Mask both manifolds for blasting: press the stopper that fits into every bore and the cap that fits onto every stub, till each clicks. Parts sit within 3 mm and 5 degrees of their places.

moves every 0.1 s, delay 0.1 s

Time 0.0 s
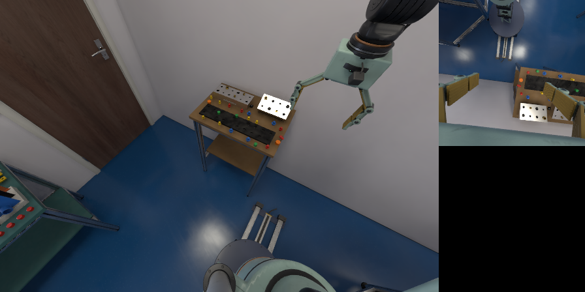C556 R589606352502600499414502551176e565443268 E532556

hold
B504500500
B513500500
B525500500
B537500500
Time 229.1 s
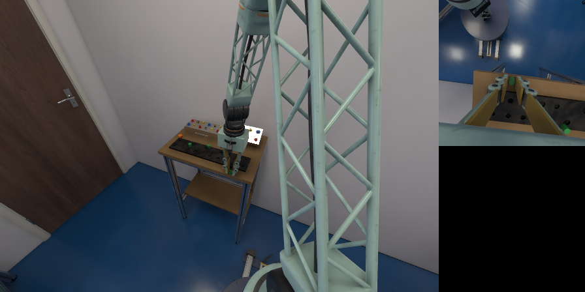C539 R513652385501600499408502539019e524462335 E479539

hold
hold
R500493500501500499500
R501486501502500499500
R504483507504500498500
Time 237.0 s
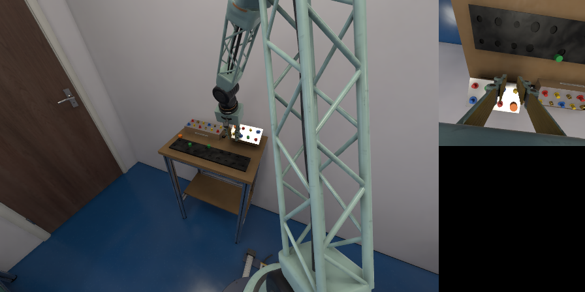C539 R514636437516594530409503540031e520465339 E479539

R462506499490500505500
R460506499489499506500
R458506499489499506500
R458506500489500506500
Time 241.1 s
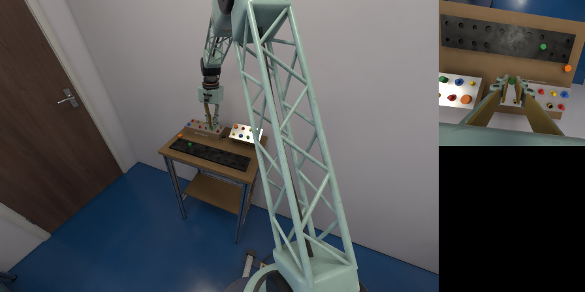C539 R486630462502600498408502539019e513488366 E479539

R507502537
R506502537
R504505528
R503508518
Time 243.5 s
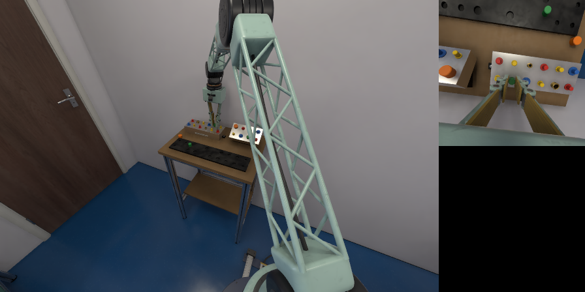C539 R489639481502600500408502539019e513501379 E479539

hold
R500502500
R500503500
R500504500
hold
R500505500
hold
R500500500
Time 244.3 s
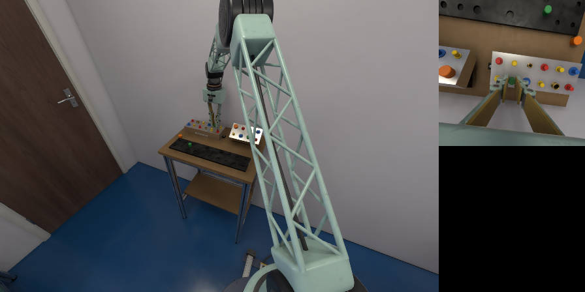C539 R489640481502600500408502539019e513501379 E479539

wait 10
R500499499500500500507
hold
hold
R500499500
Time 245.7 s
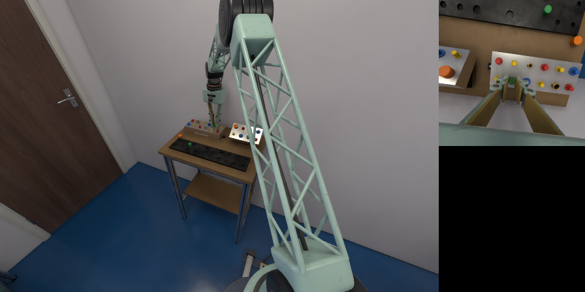C539 R489640481502600500408502539025e513501379 E479539

hold
hold
hold
hold
R500492500
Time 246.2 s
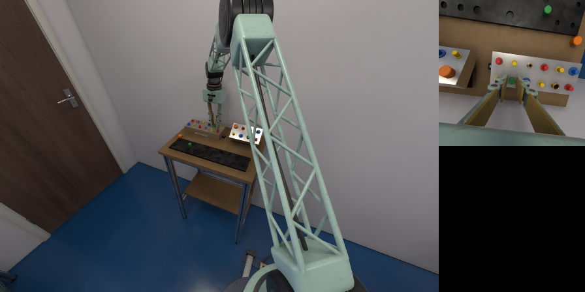C539 R489639481502600500408502539026e513501379 E479539

R499484499
R492483491
R484489483500500500504
R477495475
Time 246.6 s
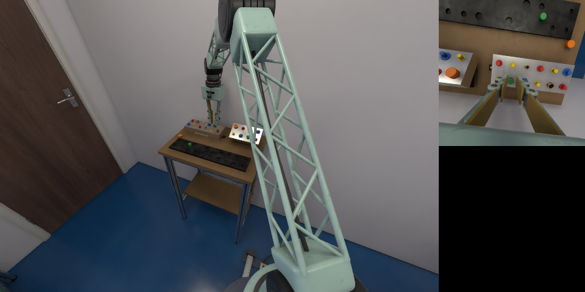C539 R486633477501600500408501540026e512496375 E479539

R473499471
R471499470
R471499470499499500500
R472499470
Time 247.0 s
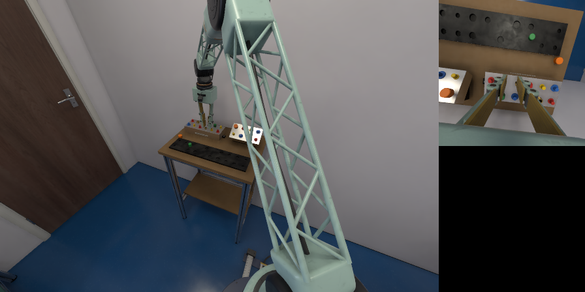C539 R473633464502600501408501539030e505490366 E479539

R473501469
R473505470
R473508471
R473511473
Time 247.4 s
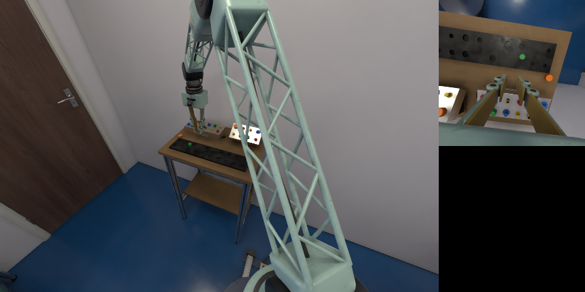C539 R461635450502600501408502539030e499485359 E479539

R474511473
R478512476
R484512481
R491512490
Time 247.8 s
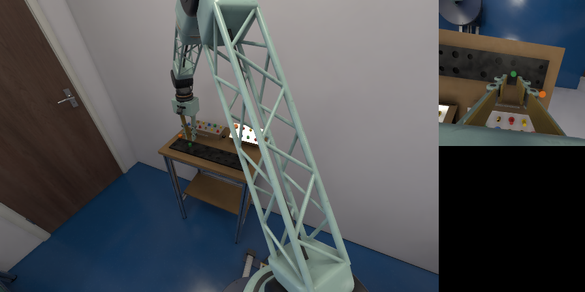C539 R452641440502600501408502539030e493485356 E479539

R496510496
R499507499
hold
hold
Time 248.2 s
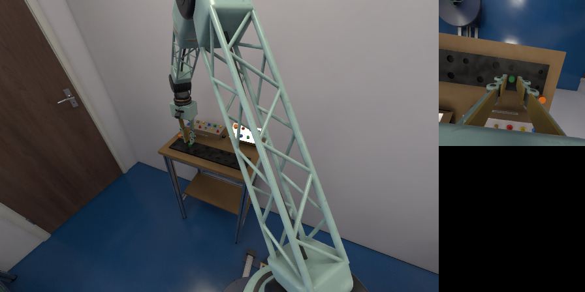C539 R451643439502600500408502539030e492486356 E479539

R500504501499500500500
R500508501
R500511501
R500510500
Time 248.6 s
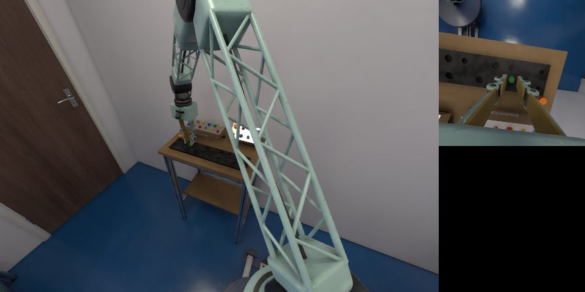C539 R451646439502600499408502539030e491488358 E479539

R500508500
R500505499
R501503499
R500502500
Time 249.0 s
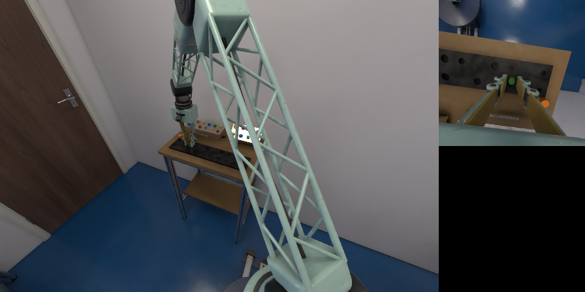C539 R451649439502600499408502539030e490489359 E479539

hold
R500500500500500500486
hold
hold
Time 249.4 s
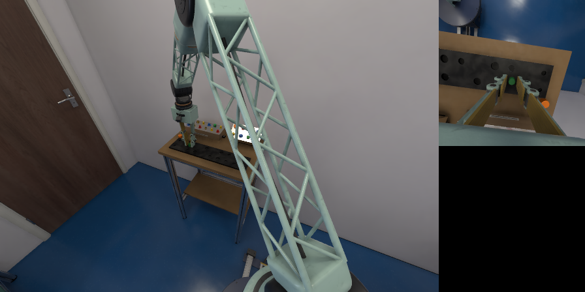C539 R451649439502600499408502539029e490489359 E479539

hold
hold
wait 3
R500493500
R501486501
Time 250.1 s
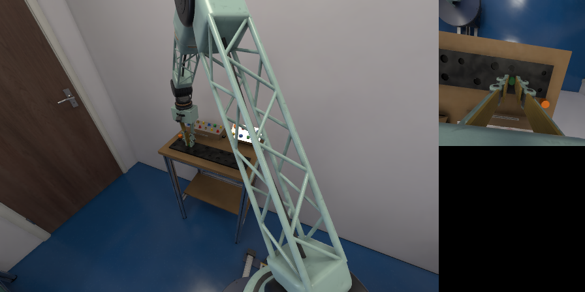C539 R451649439502600499408502539019e491488359 E479539

R506482507
R511483515
R516486523499501501500
R519488528
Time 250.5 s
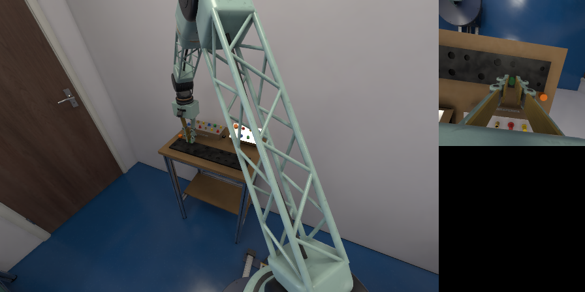C539 R454641444502600499408502539019e495487359 E479539

R520490531500500500500
R520490532
R519490532
R520491531
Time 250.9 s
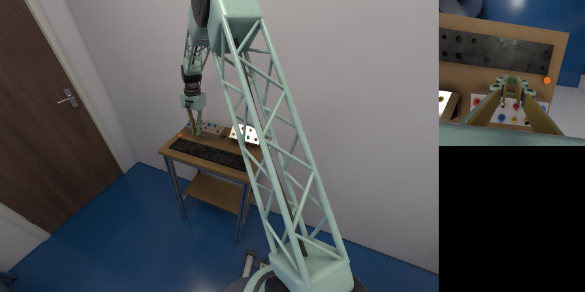C539 R463636457501600498408502539019e500491366 E479539

R520491531
R520491530
R515496523
R510502515
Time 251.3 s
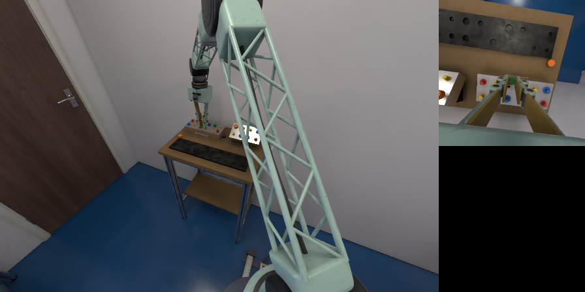C539 R471632470501600498408502539019e505496372 E479539

R505507508
R502510502
R500508500
hold
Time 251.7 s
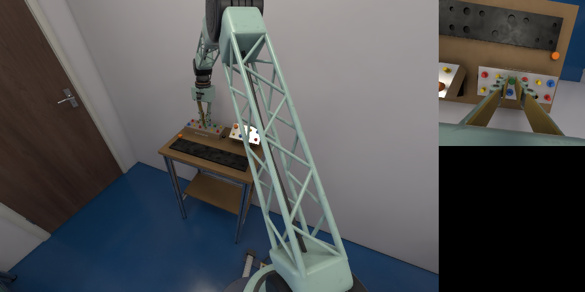C539 R474636473501600498408502539019e505498374 E479539

hold
hold
hold
R501500499
R501501499
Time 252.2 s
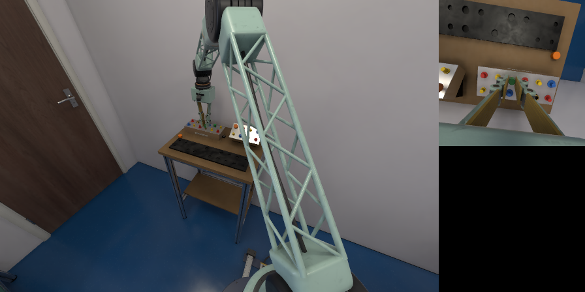C539 R474636473501600499408502539019e505498374 E479539

R500503500
R500504500
R500505500
R501504500
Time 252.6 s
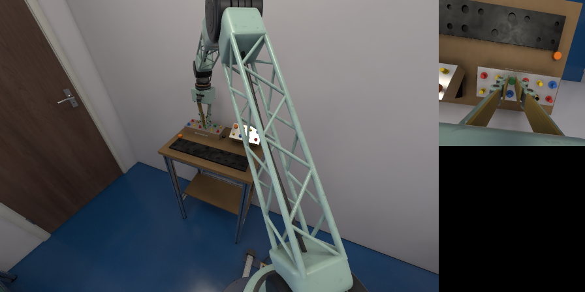C539 R474637473501600499408502539019e505498375 E479539

R501504500
R500503499
R500502499
R500502500
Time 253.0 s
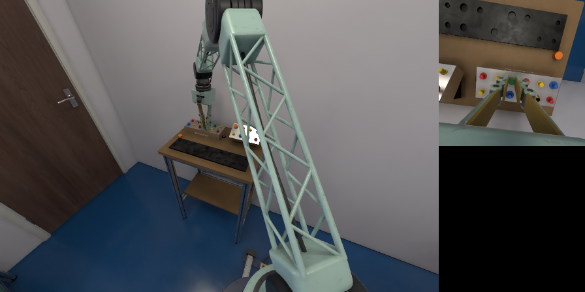C539 R474639473501600499408502539019e505499375 E479539

R500502500500501500500
hold
R501501499
R500502500
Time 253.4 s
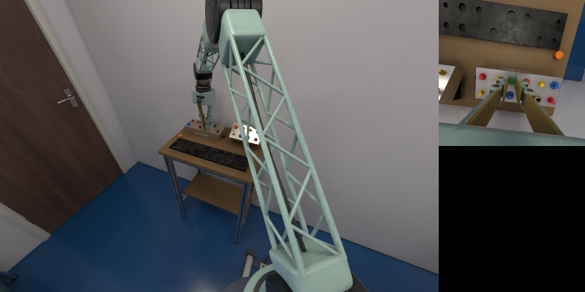C539 R474639473501600499408501540019e505499375 E479539

R500502500
R500503500
R500504500
hold
R500505500
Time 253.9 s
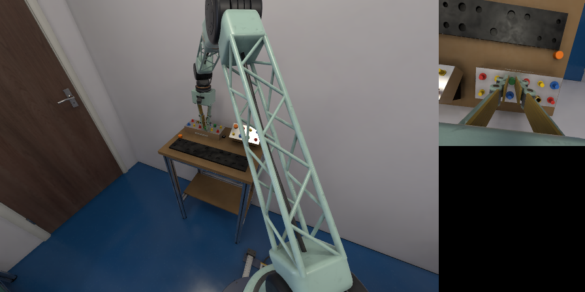C539 R474639473501600499408501540019e505499375 E479539

hold
R500500500
hold
hold
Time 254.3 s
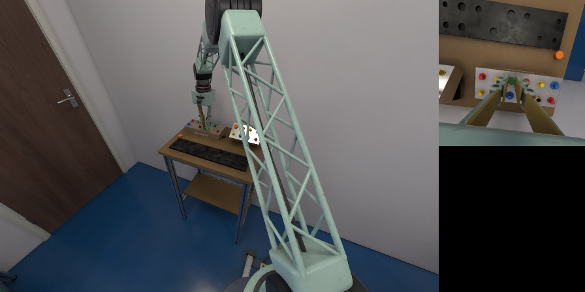C539 R474640473501600499408501540019e505499375 E479539

hold
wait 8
R500499499500500500514
R500499499500500500507
hold
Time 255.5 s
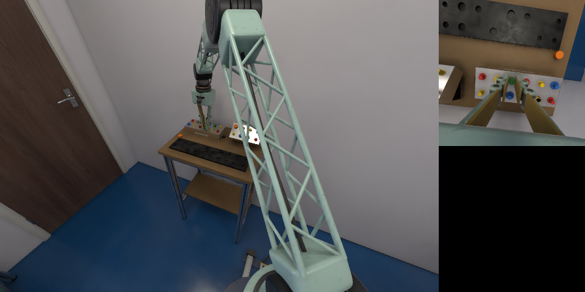C539 R474640473501600499408501540024e505499375 E479539

R500499500
hold
hold
R501492500
R499485500
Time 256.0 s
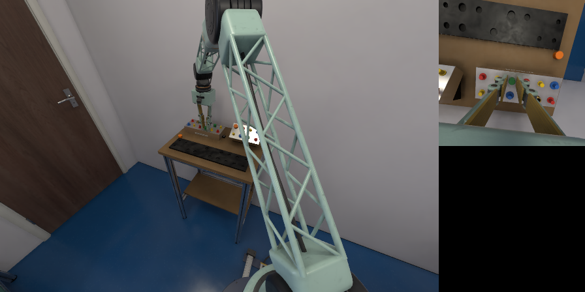C539 R474638473501600499408502540026e505498374 E479539

R490483499500499500505
R478489498
R468495495
R463499494
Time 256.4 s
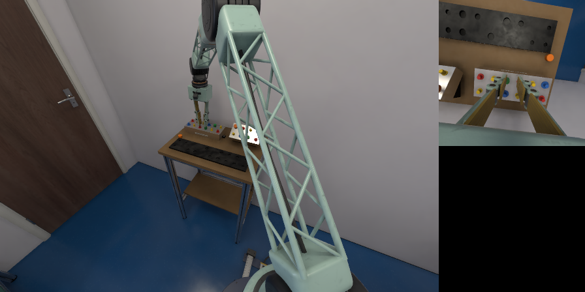C539 R465633472501600499408501539031e501498372 E479539

R461502493
R462502494500500500503
R462505494
R463510496
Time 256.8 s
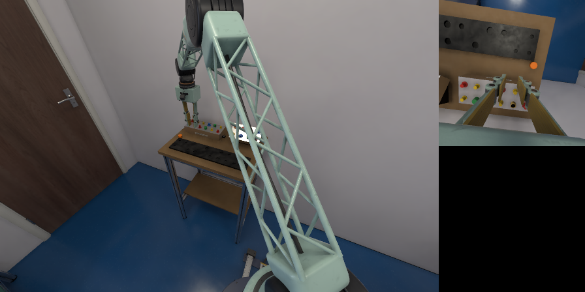C539 R448634469502600499408502539034e491501371 E479539

R464516496
R466520495
R472518496
R480516497501499501500
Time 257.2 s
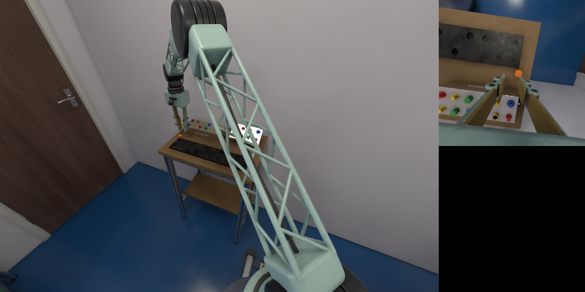C539 R434641467503600499408503539034e482508373 E479539

R489514499
R495512499
hold
R499502499
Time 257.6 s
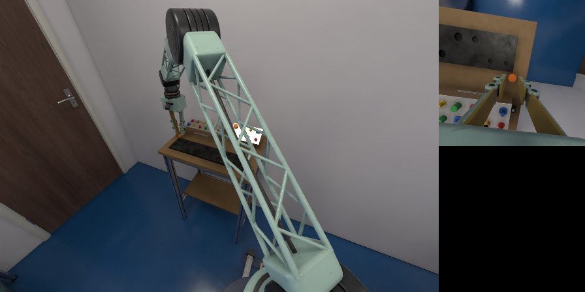C539 R431646466502600499408502538034e479510373 E479539

hold
hold
R501504501500501500500
R501507502
